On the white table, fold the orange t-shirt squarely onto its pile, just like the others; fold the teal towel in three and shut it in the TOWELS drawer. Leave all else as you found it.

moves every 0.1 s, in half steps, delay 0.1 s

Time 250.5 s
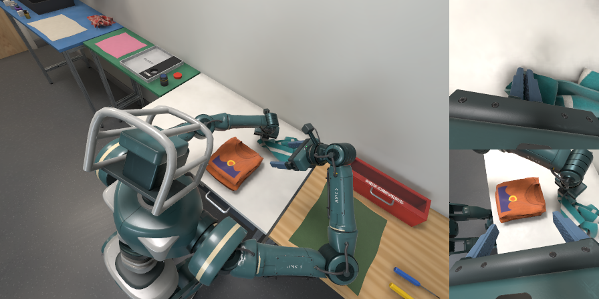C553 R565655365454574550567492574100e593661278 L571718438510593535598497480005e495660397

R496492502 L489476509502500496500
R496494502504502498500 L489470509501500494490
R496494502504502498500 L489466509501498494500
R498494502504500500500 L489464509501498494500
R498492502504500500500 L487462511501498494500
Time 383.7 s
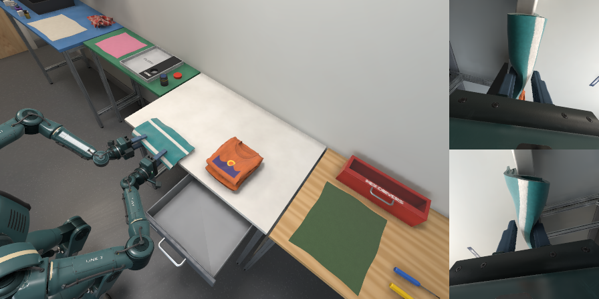C553 R451719405553507585495600495024e450697291 L426717427574507567505400506025e320681408

R500500500500500500496 L500500500500500500496
hold
R500500500500500500496 L500500500500500500496
hold
R500500500500500500496 L500500500500500500496
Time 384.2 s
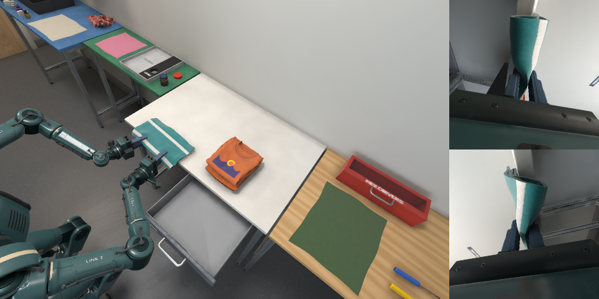C553 R451719405553507585495600495016e450697291 L426717427574507567505400506016e320681408

hold
R500500500500500500497 L500500500500500500497
hold
R500500500500500500497 L500500500500500500497
hold
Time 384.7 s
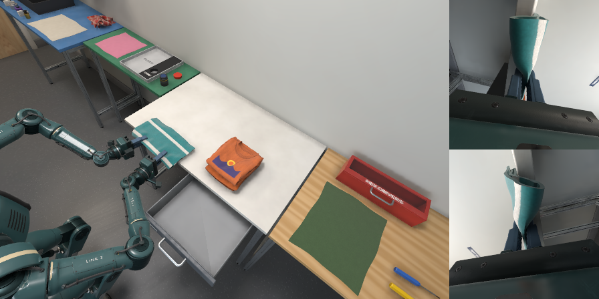C553 R451719405553507585495600495008e450697291 L426717427574507567505400506008e320681408

hold
hold
R500500500500500500497 L500500500500500500497
L500500500500500500505
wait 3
R500488500498498502500 L500488500498500502500
R498476500494498505500 L500478500494500505500e499474506
R498470498492500505500 L498472498493500507500
R498474496491500507500 L498474498493500507500
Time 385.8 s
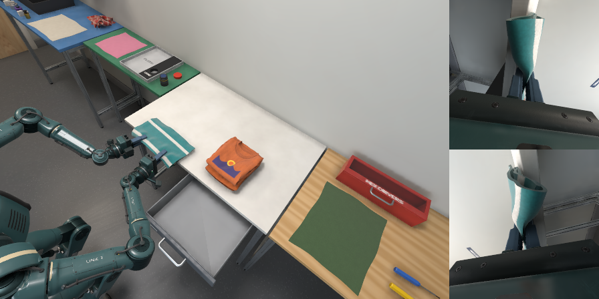C553 R451716405552510585494600493007e451695291 L426715427574510566506401508008e320678409

R498474496491500507500 L498474498491498507500
R498474496491500507500 L496474498491498509500
R498474496491500507500 L496476496493500509500
R498476496491500507500 L496476496491500507500
R496478496491500509500 L496478496491500507500
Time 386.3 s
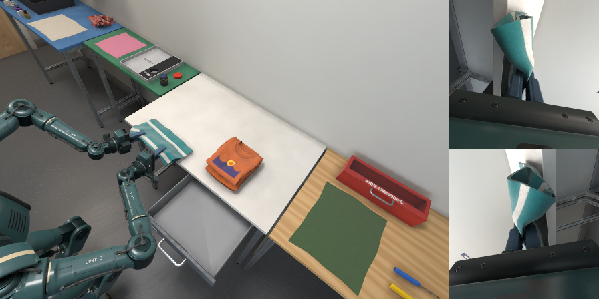C553 R450709404551520584487598484007e454689290 L425708426573520566513402516008e318671411

R495476494491500509500 L495478494491500509500
R493478493491500507500 L493478493491500509500
R491476491491500507500e508468501 L491478491491500509500
R489478487489500509500 L491478489491500509500
R488476485489500509500 L489476487491500509500e492466501
